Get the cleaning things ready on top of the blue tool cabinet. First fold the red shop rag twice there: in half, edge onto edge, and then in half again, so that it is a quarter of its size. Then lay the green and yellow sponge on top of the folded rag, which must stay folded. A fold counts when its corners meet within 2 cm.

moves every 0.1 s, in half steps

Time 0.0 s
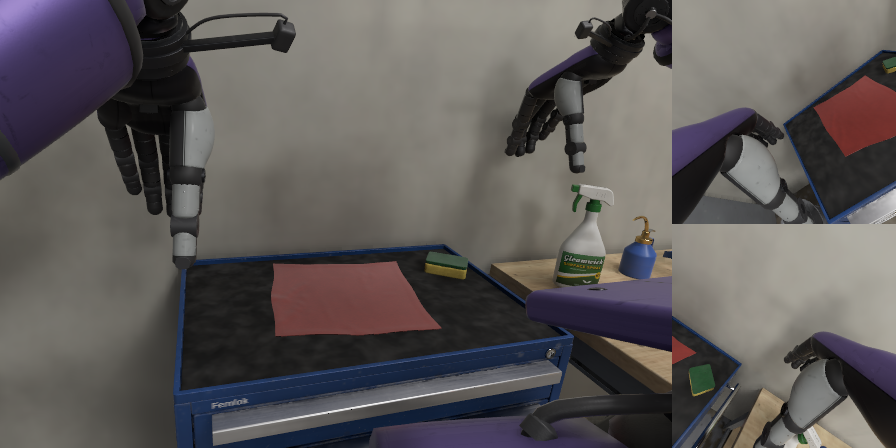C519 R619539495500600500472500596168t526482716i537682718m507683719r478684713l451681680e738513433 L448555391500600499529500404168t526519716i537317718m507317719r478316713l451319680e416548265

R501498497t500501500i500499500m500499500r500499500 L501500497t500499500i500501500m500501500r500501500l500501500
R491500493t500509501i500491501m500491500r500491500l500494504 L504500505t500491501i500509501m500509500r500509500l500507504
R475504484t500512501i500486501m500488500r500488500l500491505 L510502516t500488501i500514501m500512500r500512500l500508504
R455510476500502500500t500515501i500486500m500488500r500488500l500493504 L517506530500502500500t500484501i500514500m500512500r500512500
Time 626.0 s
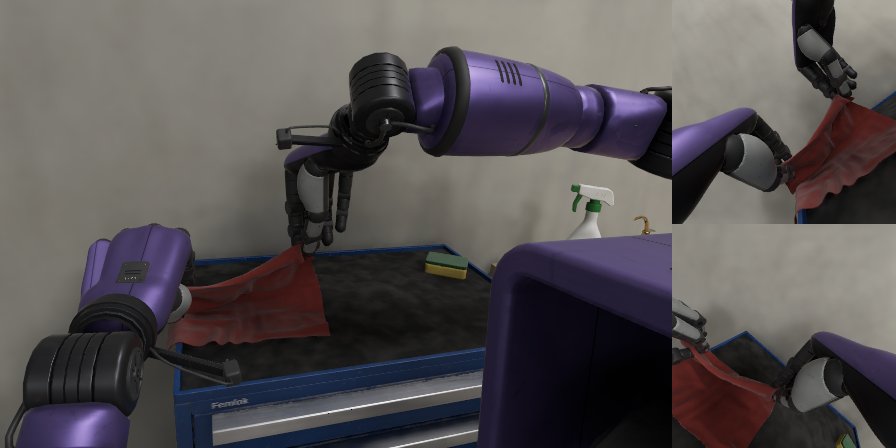C519 R488577438495599513459486590000t525571718i538593721m508585718r478588713l452592691e630515405 L436594416488564576510577436000t527431718i537406720m507408720r478408713l451404692e464639238

Lt500496500i500506500m500505500
Lt500494500i500506499r500502500
Lt500497499i500504498
Lt501487496i499510497m500504498
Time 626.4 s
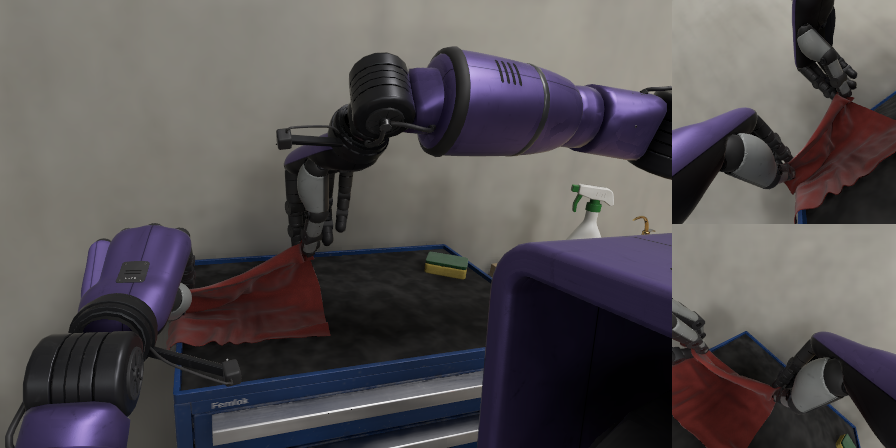C519 R488577438495599513459486590000t525571718i538593721m508585718r478588713l452592691e630515405 L436594416488564576510576436000t526431719i537408721m507411720r478412713l452408691e464639238

Lt502478492i498515495m501506497
Lt503471490i498518494m501508496
hold
hold
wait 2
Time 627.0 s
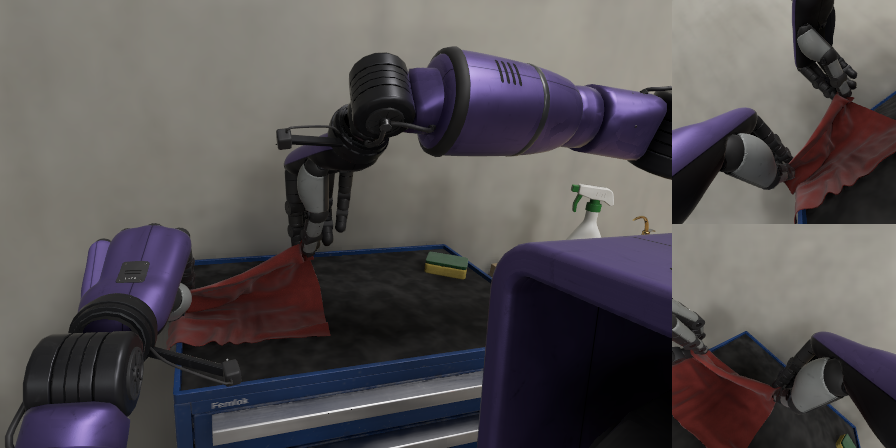C519 R488577438495599513459486590000t525571718i538593721m508585718r478588713l452592691e630515405 L436594416488564576510576436000t526430718i537409721m507412720r478412713l452408691e464639238

hold
hold
hold
hold
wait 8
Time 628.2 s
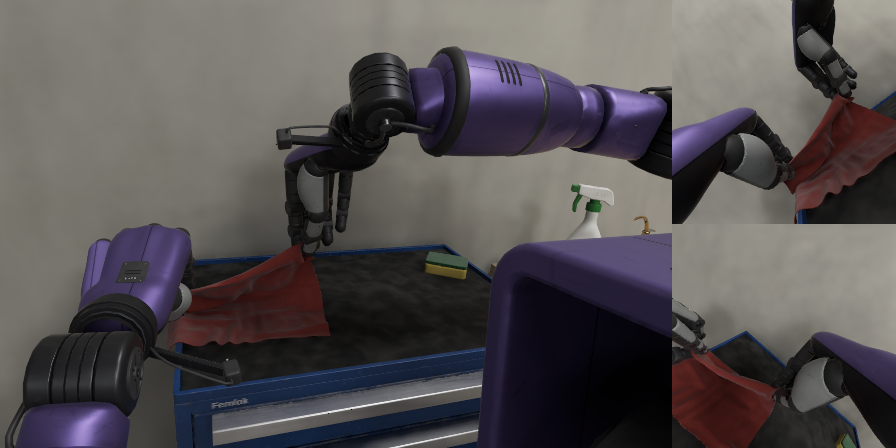C519 R488577438495599513459486590000t525571718i538593721m508585718r478588713l452592691e630515405 L436594416488564576510576436000t526430718i537409721m507412720r478412713l452408691e464639238

hold
hold
hold
hold
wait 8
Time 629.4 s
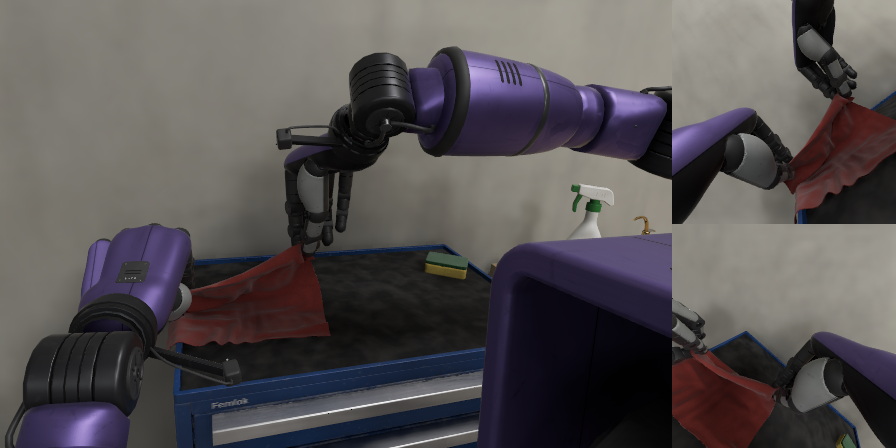C519 R488577438495599513459486590000t525571718i538593721m508585718r478588713l452592691e630515405 L436594416488564576510576436000t526430718i537409721m507412720r478412713l452408691e464639238

hold
hold
hold
hold
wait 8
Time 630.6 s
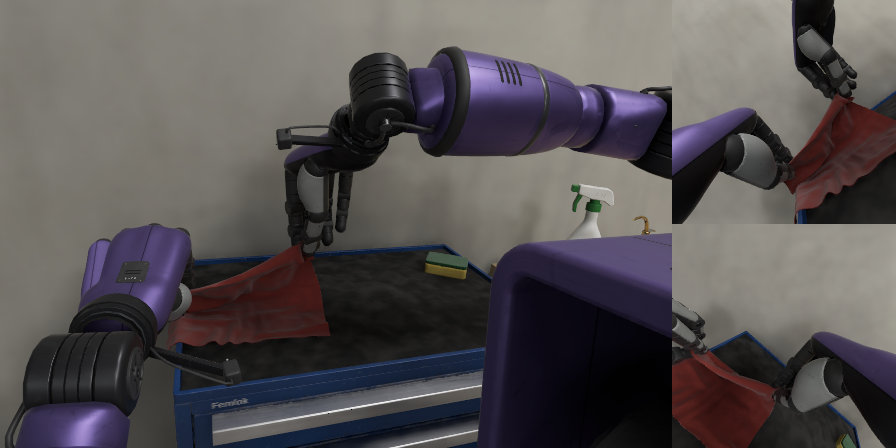C519 R488577438495599513459486590000t525571718i538593721m508585718r478588713l452592691e630515405 L436594416488564576510576436000t526430718i537409721m507412720r478412713l452408691e464639238

hold
hold
hold
hold
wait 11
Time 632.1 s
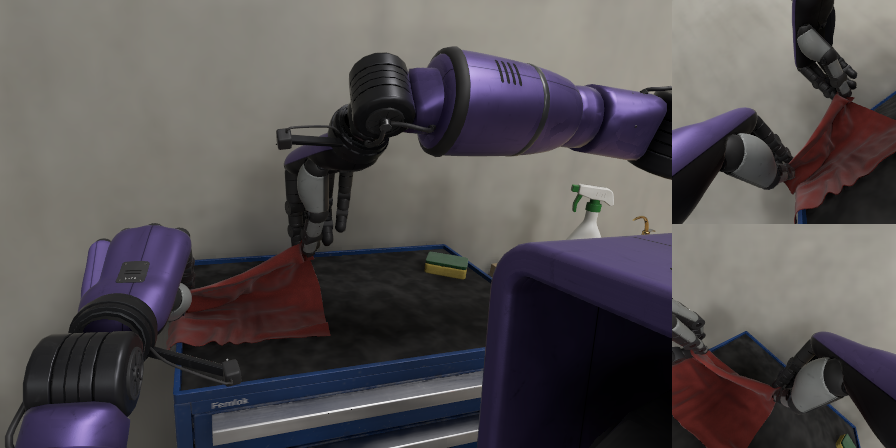C519 R488577438495599513459486590000t525571718i538593721m508585718r478588713l452592691e630515405 L436594416488564576510576436000t526430718i537409721m507412720r478412713l452408691e464639238

hold
hold
hold
hold
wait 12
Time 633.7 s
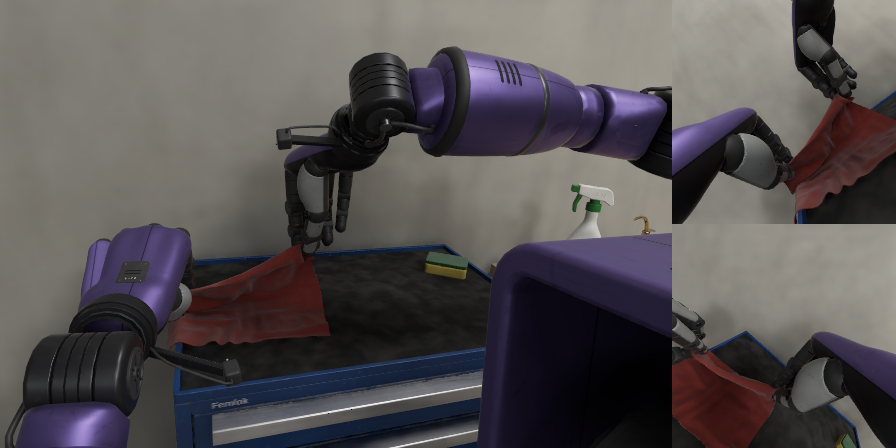C519 R488577438495599513459486590000t525571718i538593721m508585718r478588713l452592691e630515405 L436594416488564576510576436000t526430718i537409721m507412720r478412713l452408691e464639238

hold
hold
L501482504489502498500
R502500495503498501500 L499464509478502497500
R501500496503496501500 L495452510473502497500
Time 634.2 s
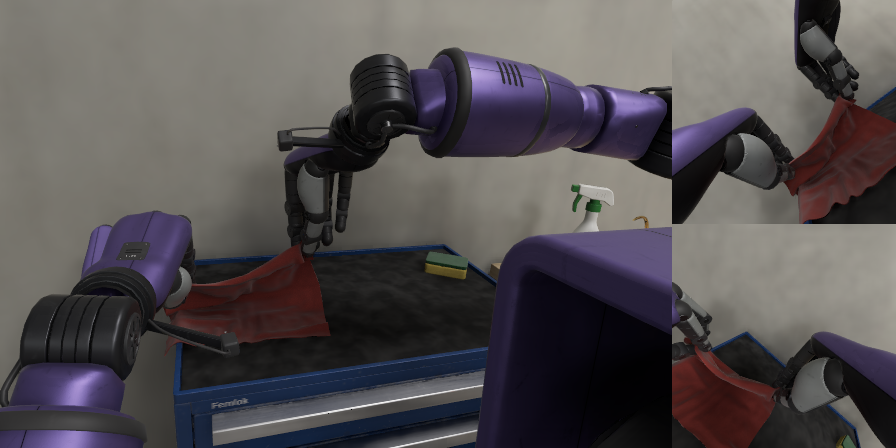C519 R488577438494599514458484589000t525571718i538593721m508585718r478588713l452592691e630515406 L435591417490572569510569429000t526430718i537409721m507412720r478412713l452409691e457634242

R502500495503496501500 L496456508471502496500
R500500494503496501500 L496458508471502496500e410408569
R500500494e498524507 L496456508473502497500e418406568
R504492492503498501500 L499450503476502498500
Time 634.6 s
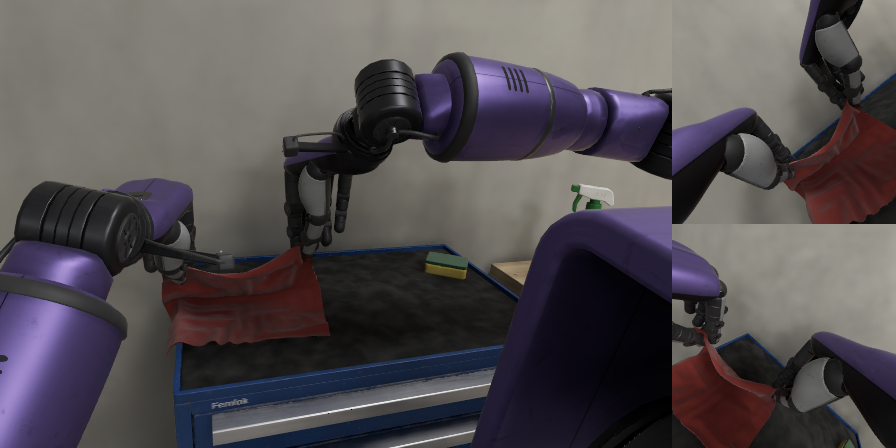C519 R488577437492598516456482588000t525571718i538593721m508585718r478588713l452592691e631515407 L435583418494586551511551415000t526430718i537409721m507412720r478412713l452409691e438614254

R506486487 L499446498478500499500
R506482483502498499500 L500448494482500498500e444398540
R505484485502496499500 L502454495486502497500e457410533
R503486486 L499460496489502498500
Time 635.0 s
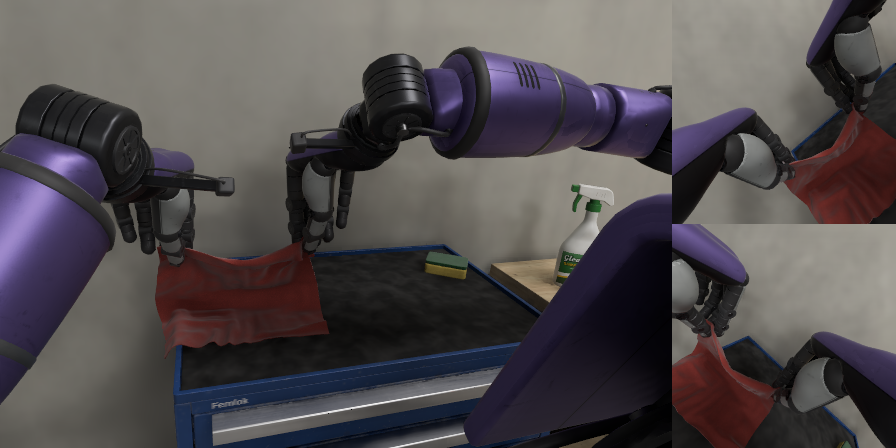C519 R489574435491598518454480587000t525571718i538593721m508585718r478588713l452592691e633514408 L435574417495593536511536408000t526430718i537409721m507412720r478412713l452409691e425591260

R504488488500498500500 L499462496489502498500
R504486488500498500500 L501464496489502498500i498518493e491470567
R506480483503498501500 L504460492490502497500e498486571
R509470473 L506456483493500498500e499490556
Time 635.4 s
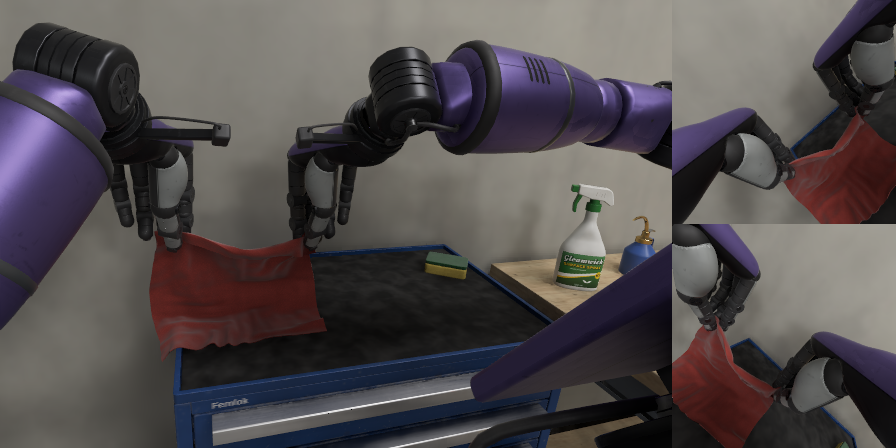C519 R489571432490598519453478586000t525571718i538593721m508585718r478588713l452592691e634512409 L435567416497597526511526404000t526430718i538408721m507412720r478412713l452409691e421581270

R512460464502498499500 L509450473497500499500
R513456459502498499500 L511448466498500501500
R511454460502498499500 L512448468496500499500
R512456462502498499500e505466490 L509452471494500500500
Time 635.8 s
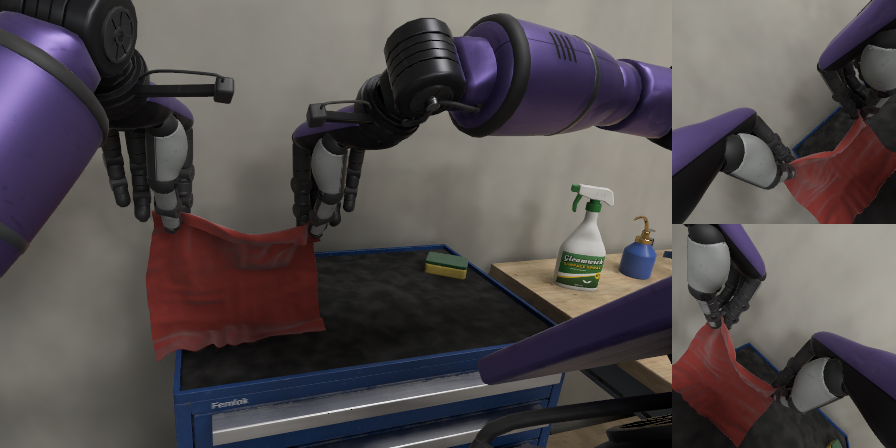C519 R492562424488597521452476585000t525571718i538593721m508585718r478588713l452592691e636507408 L437556409497597523512523403000t526430718i538408721m507412720r478412713l452409691e420575272

R510464469e506460487 L506458475494500500500
R508476480e502482493 L504474482
Re498506501
hold
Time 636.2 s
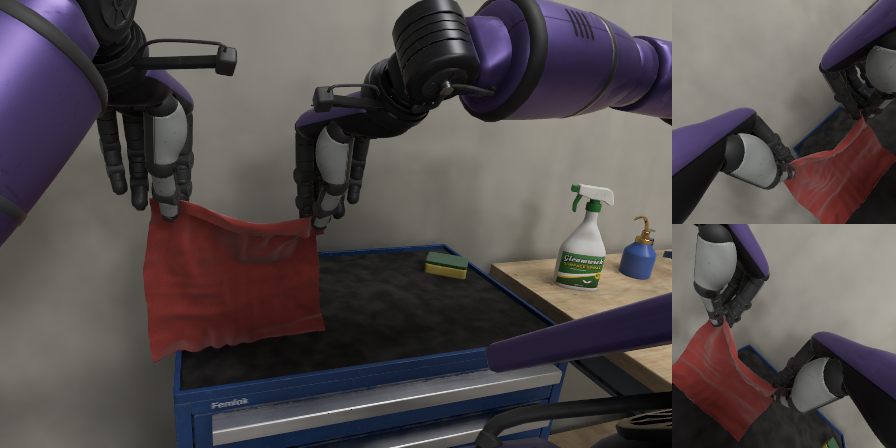C519 R493558421488597522452476584000t525571718i538593721m508585718r478588713l452592691e637499405 L438552407496598521512521403000t526430718i538408721m507412720r478412713l452409691e419571275

hold
hold
L502496495
hold
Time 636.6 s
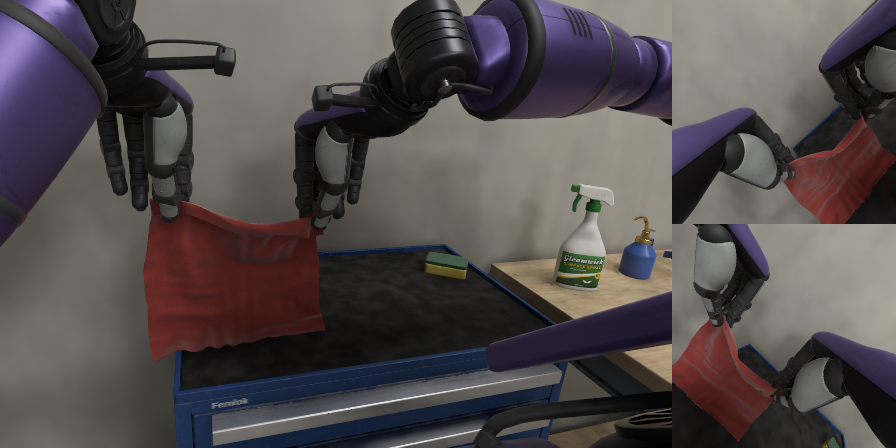C519 R493558421489597521452476584000t525571718i538593721m508585718r478588713l452592691e637499405 L438552407497598521511521403000t526430718i538408721m507412720r478412713l452409691e419571275

hold
hold
hold
hold
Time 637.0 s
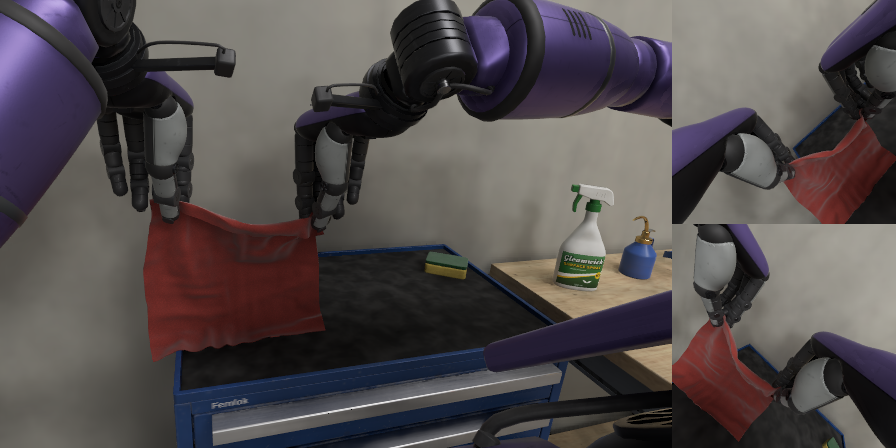C519 R493558421489597521452476584000t525571718i538593721m508585718r478588713l452592691e637499405 L438552407497598521511521403000t526430718i538408721m507412720r478412713l452409691e419571275

hold
hold
hold
hold
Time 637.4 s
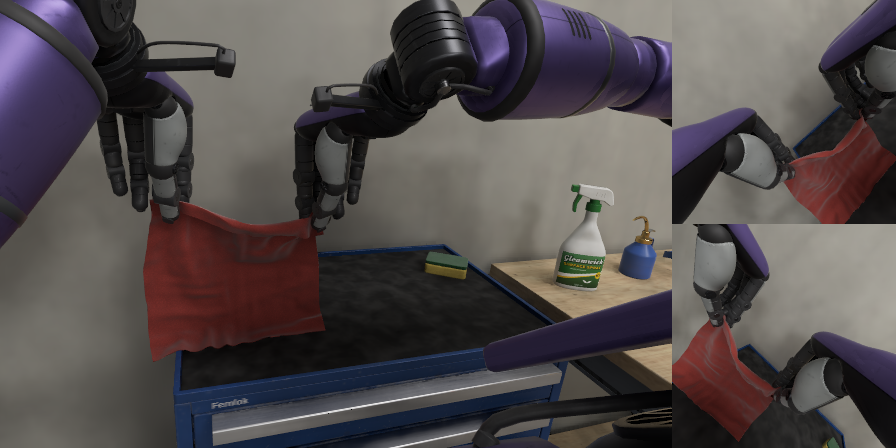C519 R493558421489597521452476584000t525571718i538593721m508585718r478588713l452592691e637499405 L438552407497598521511521403000t526430718i538408721m507412720r478412713l452409691e419571275

hold
hold
hold
hold
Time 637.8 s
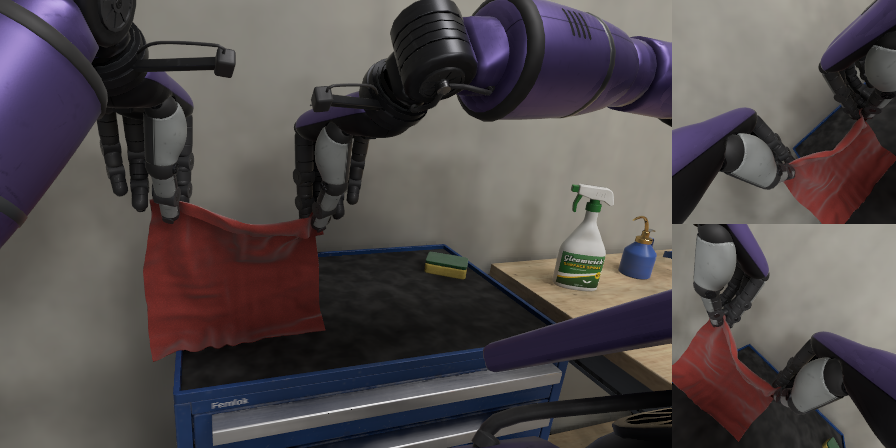C519 R493558421489597521452476584000t525571718i538593721m508585718r478588713l452592691e637499405 L438552407497598521511521403000t526430718i538408721m507412720r478412713l452409691e419571275

hold
hold
hold
hold
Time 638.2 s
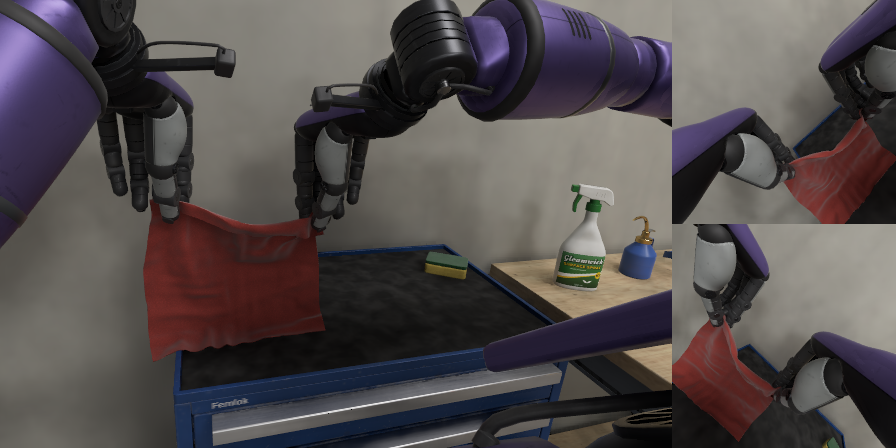C519 R493558421489597521452476584000t525571718i538593721m508585718r478588713l452592691e637499405 L438552407497598521511521403000t526430718i538408721m507412720r478412713l452409691e419571275

R502496499 L501492502
L500484506
R504494501 L501480508
R504496501 L501482508
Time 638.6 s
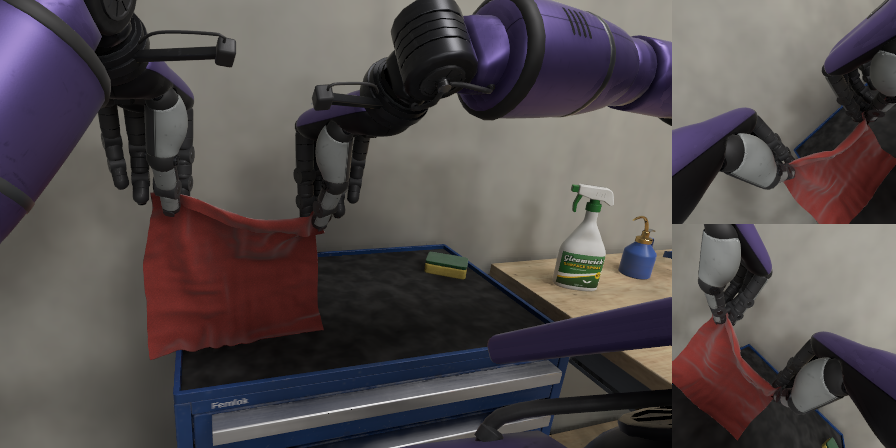C519 R493558422489597521452476584000t525571718i538593721m508585718r478588713l452592691e637499405 L438550409497598520511520403000t526430718i538408721m507412720r478412713l452409691e419570278

R504494501 L501482508502500499500
R504496501 L501482508
hold
hold
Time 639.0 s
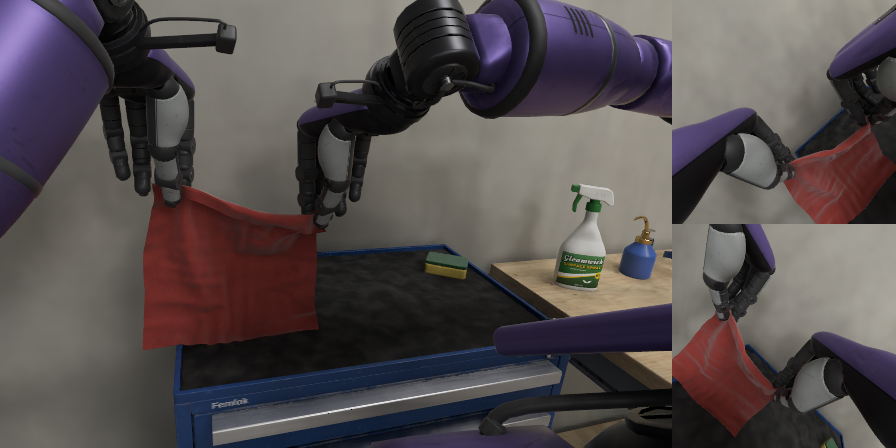C519 R494558423489597521452476584000t525571718i538593721m508585718r478588713l452592691e638499406 L438547411497598520511520403000t526430718i538408721m507412720r478412713l452409691e420569282

hold
hold
hold
hold
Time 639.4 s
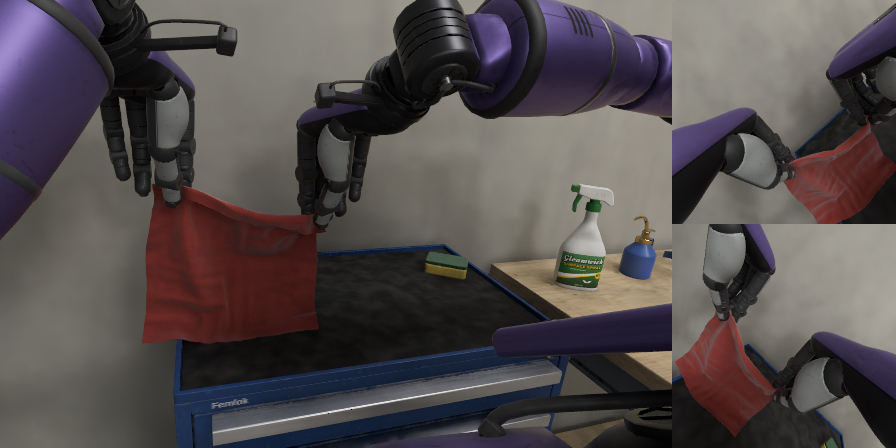C519 R494558422489597521452476584000t525571718i538593721m508585718r478588713l452592691e638499406 L438547411497598521511521403000t526430718i538408721m507412720r478412713l452409691e420569282

hold
hold
hold
hold
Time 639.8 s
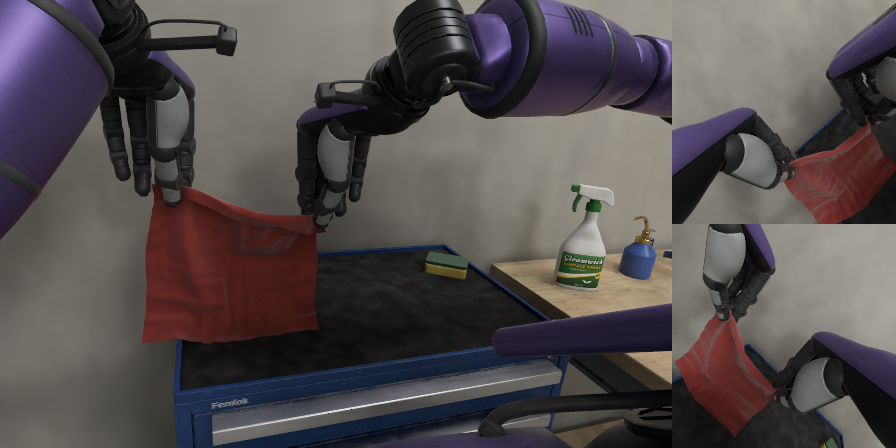C519 R494558422489597521452476584000t525571718i538593721m508585718r478588713l452592691e638499406 L438547411497598521511521403000t526430718i538408721m507412720r478412713l452409691e420569282

hold
hold
hold
hold
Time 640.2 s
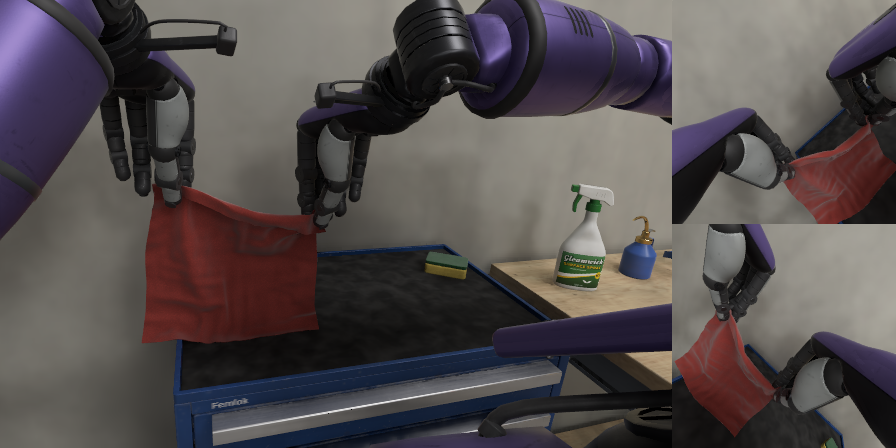C519 R494558422489597521452476584000t525571718i538593721m508585718r478588713l452592691e638499406 L438547411497598521511521403000t526430718i538408721m507412720r478412713l452409691e420569282

hold
hold
hold
hold
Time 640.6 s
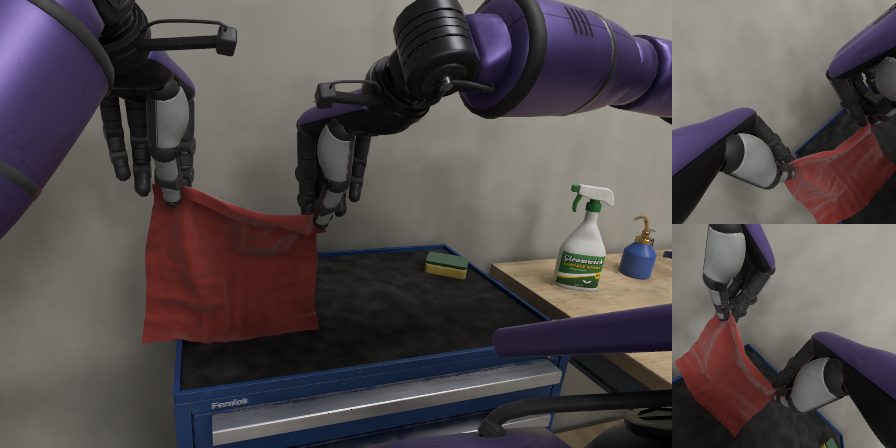C519 R494558422489597521452476584000t525571718i538593721m508585718r478588713l452592691e638499406 L438547411497598521511521403000t526430718i538408721m507412720r478412713l452409691e420569282

hold
hold
hold
hold
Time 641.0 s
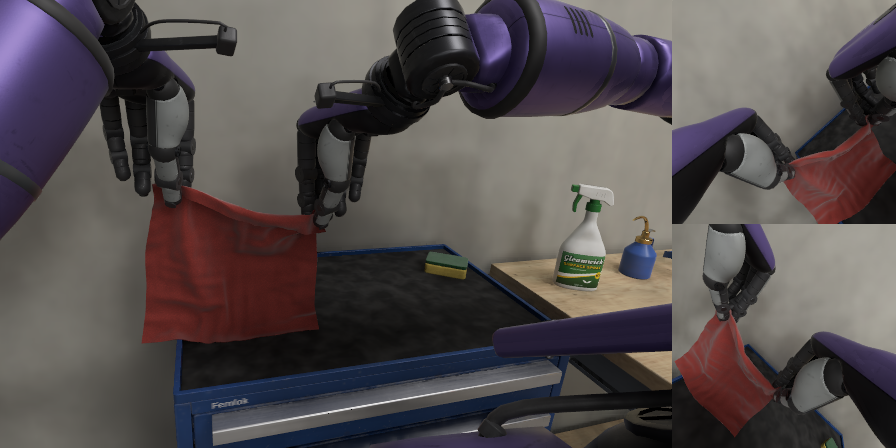C519 R494558422489597521452476584000t525571718i538593721m508585718r478588713l452592691e638499406 L438547411497598521511521403000t526429718i538408721m507412720r478412713l452409691e420569282

hold
hold
hold
hold
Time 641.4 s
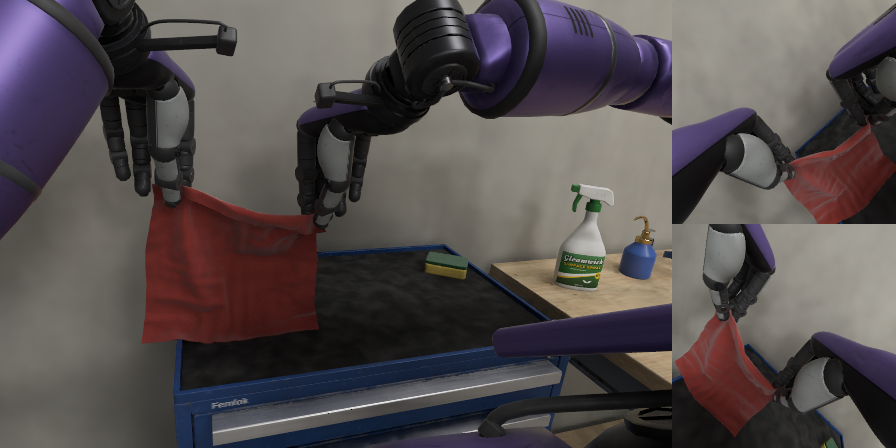C519 R494558422489597521452476584000t525571718i538593721m508585718r478588713l452592691e638499406 L438547411497598521511521403000t526429718i538408721m507412720r478412713l452409691e420569282

hold
hold
hold
hold
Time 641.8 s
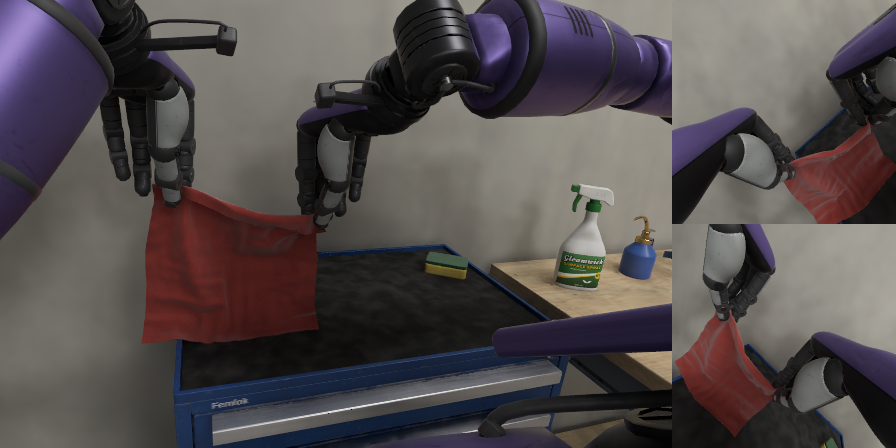C519 R494558422489597521452476584000t525571718i538593721m508585718r478588713l452592691e638499406 L438547411497598521511521403000t526429718i538408721m507412720r478412713l452409691e420569282

hold
hold
hold
hold
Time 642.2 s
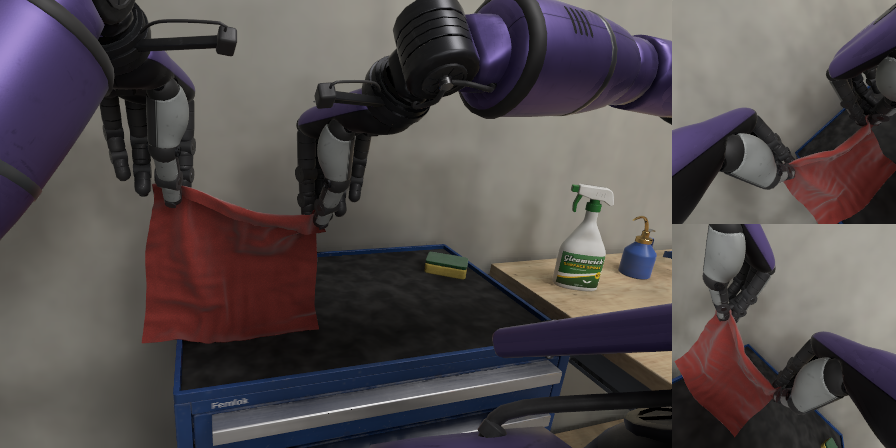C519 R494558422489597521452476584000t525571718i538593721m508585718r478588713l452592691e638499406 L438547411497598521511521403000t526429718i538408721m507412720r478412713l452409691e420569282

hold
hold
hold
hold
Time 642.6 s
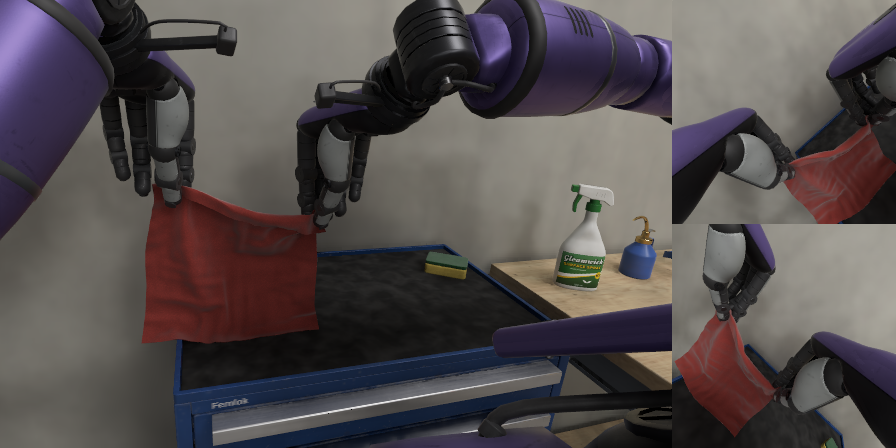C519 R494558422489597521452476584000t525571718i538593721m508585718r478588713l452592691e638499406 L438547411497598521511521403000t526429718i538408721m507412720r478412713l452409691e420569282

hold
hold
hold
hold
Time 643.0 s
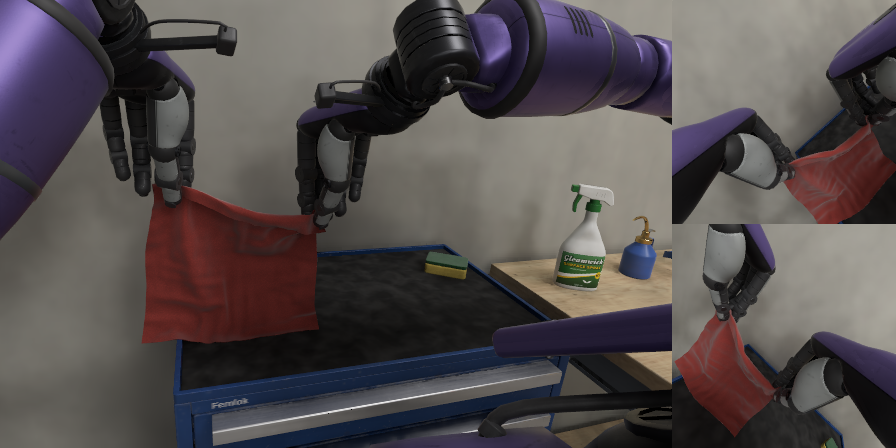C519 R494558422489597521452476584000t525571718i538593721m508585718r478588713l452592691e638499406 L438547411497598521511521403000t526429718i538408721m507412720r478412713l452409691e420569282

hold
hold
hold
hold
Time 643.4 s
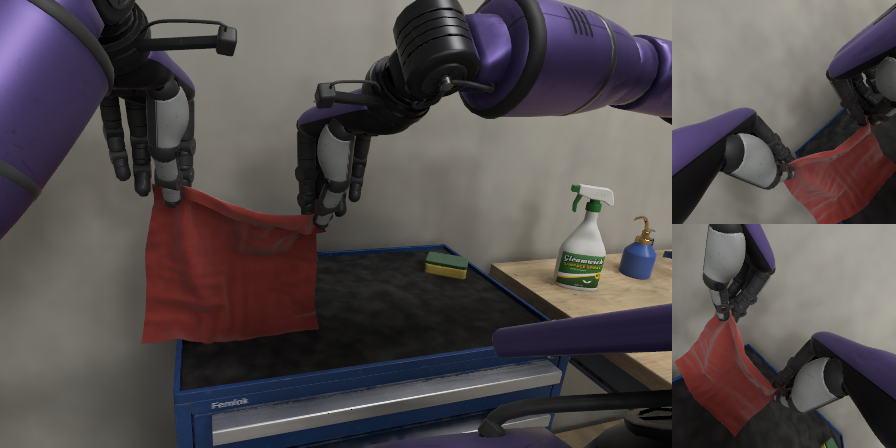C519 R494558422489597521452476584000t525571718i538593721m508585718r478588713l452592691e638499406 L438547411497598521511521403000t526429718i538408721m507412720r478412713l452409691e420569282

hold
hold
hold
hold
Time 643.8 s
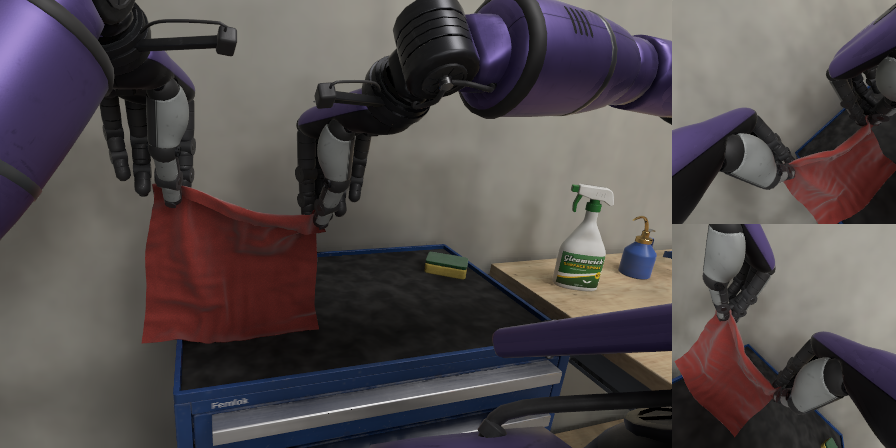C519 R494558422489597521452476584000t525571718i538593721m508585718r478588713l452592691e638499406 L438547411497598521511521403000t526429718i538408721m507412720r478412713l452409691e420569282

hold
hold
hold
hold
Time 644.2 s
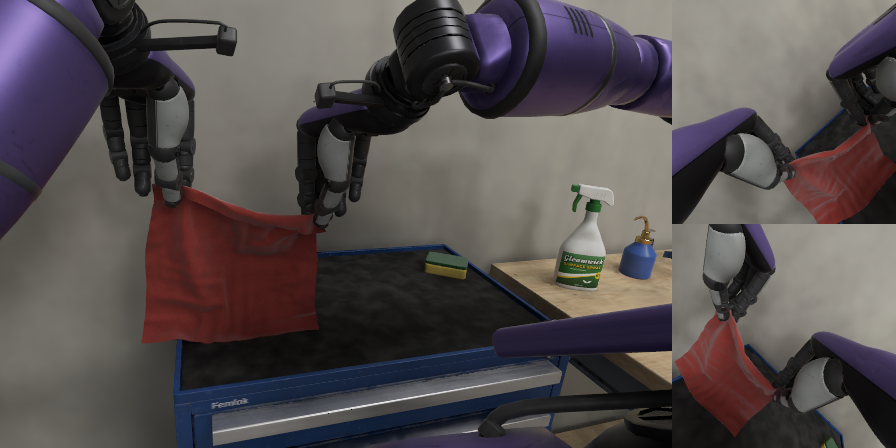C519 R494558422489597521452476584000t525571718i538593721m508585718r478588713l452592691e638499406 L438547411497598521511521403000t526429718i538408721m507412720r478412713l452409691e420569282

hold
hold
hold
hold
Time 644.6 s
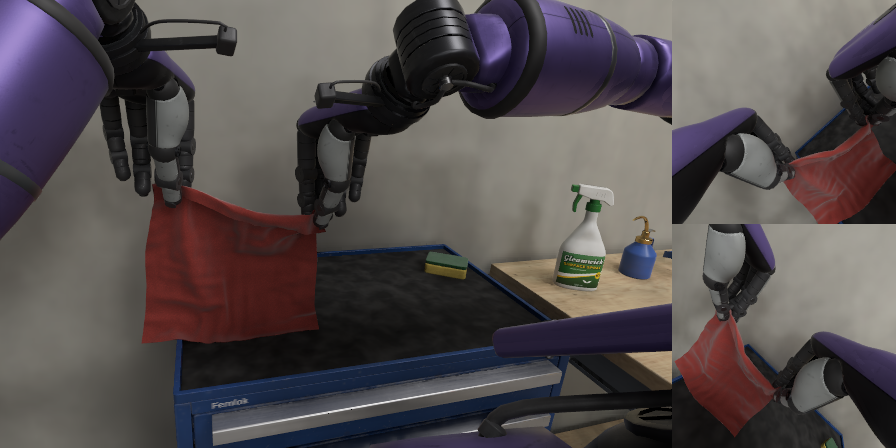C519 R494558422489597521452476584000t525571718i538593721m508585718r478588713l452592691e638499406 L438547411497598521511521403000t526429718i538408721m507412720r478412713l452409691e420569282

hold
hold
hold
hold
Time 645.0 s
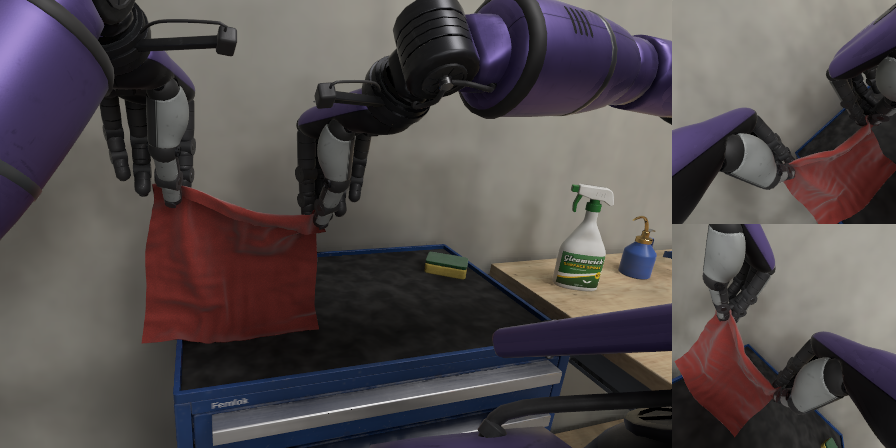C519 R494558422489597521452476584000t525571718i538593721m508585718r478588713l452592691e638499406 L438547411497598521511521403000t526429718i538408721m507412720r478412713l452409691e420569282

R506496498 L503498497
R511496500 L507500495
R515496501 L509502495
R516498503 L507502495
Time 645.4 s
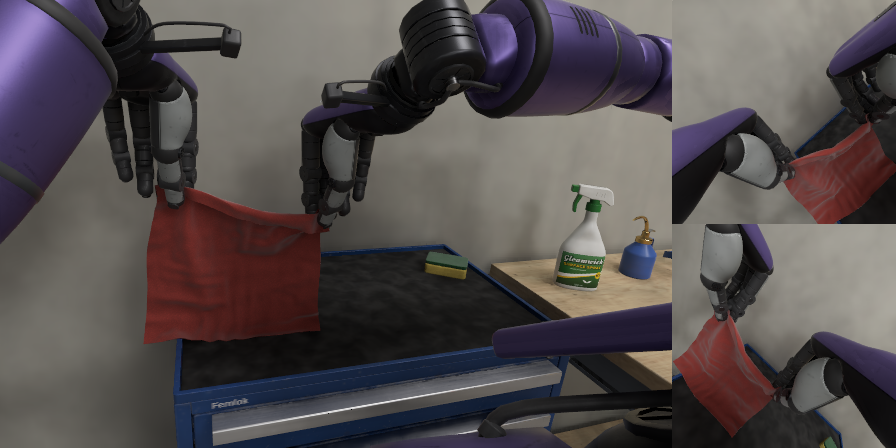C519 R496557423488597521452476584000t525571718i538593721m508585718r478588713l452592691e640498407 L439548410497598521511521403000t526429718i538408721m507412720r478412713l452409691e420570282

R514496503 L507502495
R511496502 L507502495
R513498500 L507502495
R513498500 L507500495
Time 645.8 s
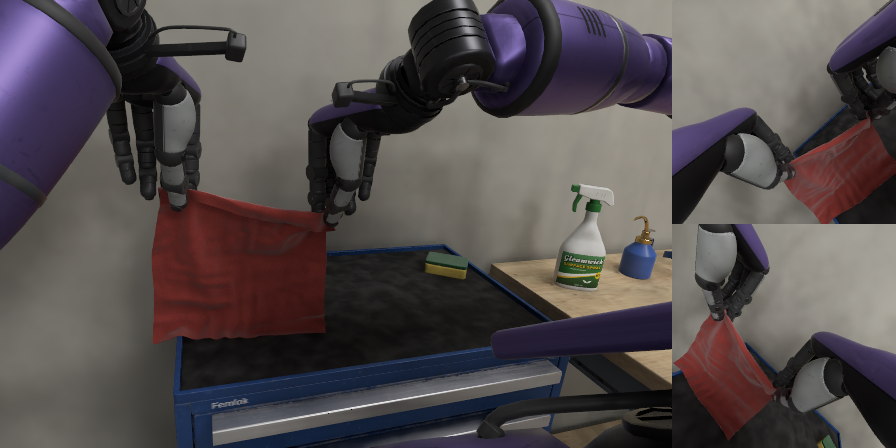C519 R498557424488597521452476584000t525571718i538593721m508585718r478588713l452592691e642498409 L440548410497598521511521403000t526429718i538408721m507412720r478412713l452409691e420570281

L505500496
R504496501
hold
hold
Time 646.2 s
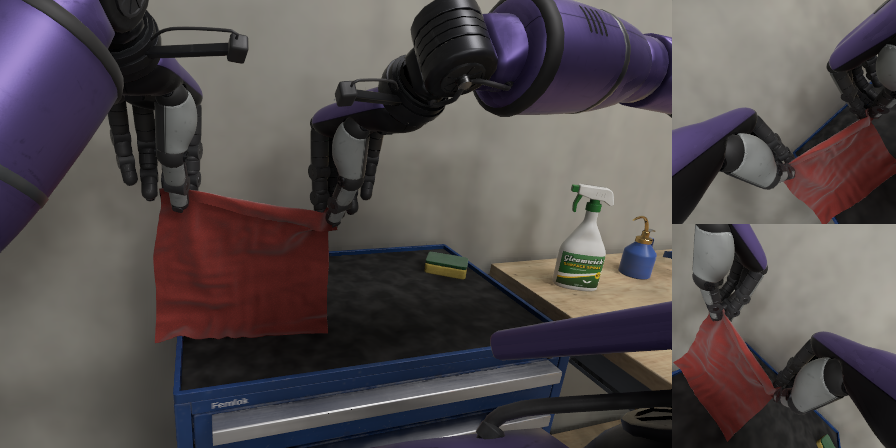C519 R499557424489597521452476584000t525571718i538593721m508585718r478588713l452592691e643498409 L441549410497598521511521403000t526429718i538408721m507412720r478412713l452409691e420570281

hold
hold
hold
L501498496
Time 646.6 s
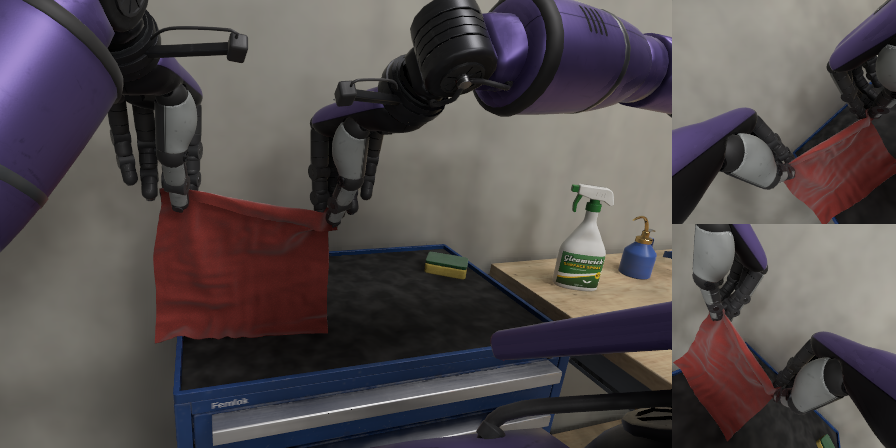C519 R499557424489597521452476584000t525571718i538593721m508585718r478588713l452592691e643498409 L441549410497598521511521403000t526429718i538408721m507412720r478412713l452409691e420570281

hold
hold
hold
hold
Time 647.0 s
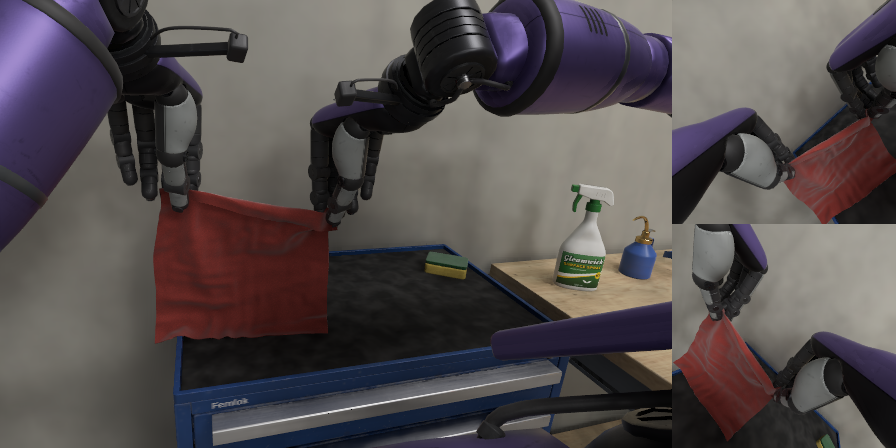C519 R499557424489597521452476584000t525571718i538593721m508585718r478588713l452592691e643498409 L441549410497598521511521403000t526429718i538408721m507412720r478412713l452409691e420570281

hold
hold
hold
hold
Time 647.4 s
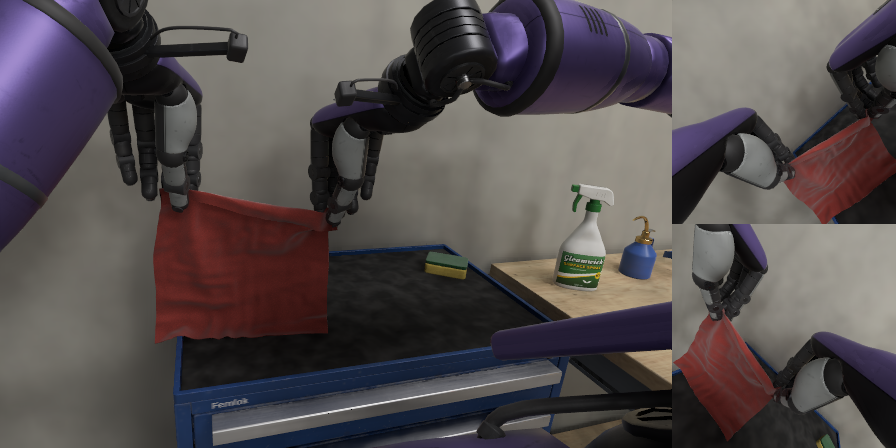C519 R499557424489597521452476584000t525571718i538593721m508585718r478588713l452592691e643498409 L441549410497598521511521403000t526429718i538408721m507412720r478412713l452409691e420570281

hold
hold
hold
hold
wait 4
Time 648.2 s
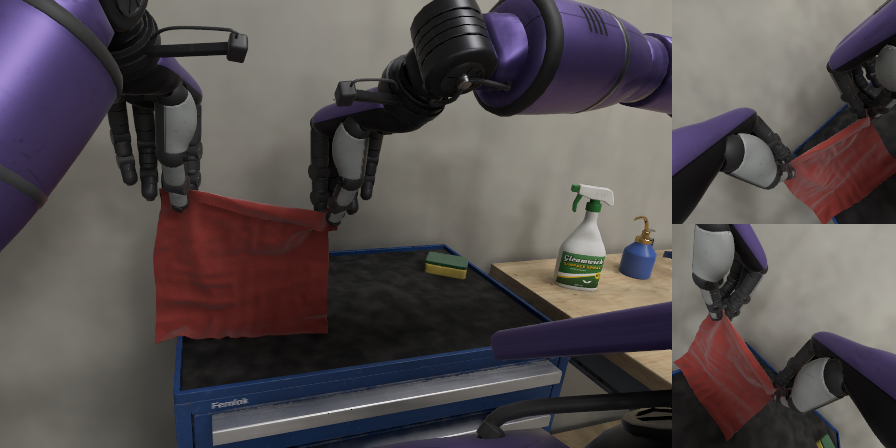C519 R499557424489597521452476584000t525571718i538593721m508585718r478588713l452592691e643498409 L441549410497598521511521403000t526429718i538408721m507412720r478412713l452409691e420570281

hold
hold
hold
hold
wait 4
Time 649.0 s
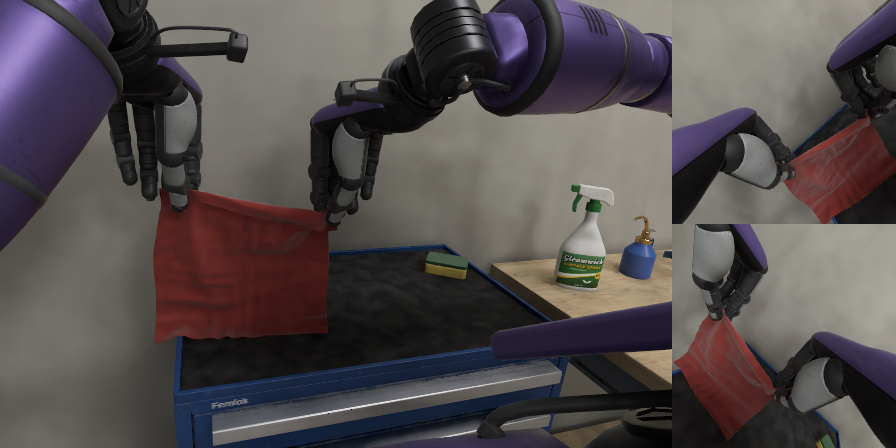C519 R499557424489597521452476584000t525571718i538593721m508585718r478588713l452592691e643498409 L441549410497598521511521403000t526429718i538408721m507412720r478412713l452409691e420570281

hold
hold
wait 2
R495514508 L496514506
R489530521 L489528517
